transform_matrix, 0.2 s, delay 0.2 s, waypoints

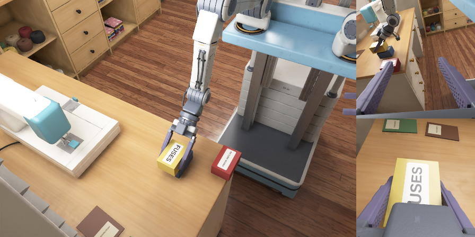R 869 -202 860, 80 0 -60, 1 -100 0, 68. L 524 220 1040, 12 -94 -31, -98 -6 -18, 80. Camera 1248 100 1651, -53 -37 -76, -52 85 -5
right matrix: 0.604 0.006 0.797 0.869 0.003 -1.000 0.005 -0.202 0.797 0.000 -0.604 0.860; gripper: 0.068
left matrix: -0.146 -0.982 0.118 0.524 -0.329 -0.065 -0.942 0.220 0.933 -0.176 -0.314 1.040; gripper: 0.080

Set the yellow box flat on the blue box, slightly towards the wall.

right matrix: 0.605 -0.002 0.797 0.869 -0.002 -1.000 -0.001 -0.202 0.797 -0.001 -0.605 0.853; gripper: 0.058
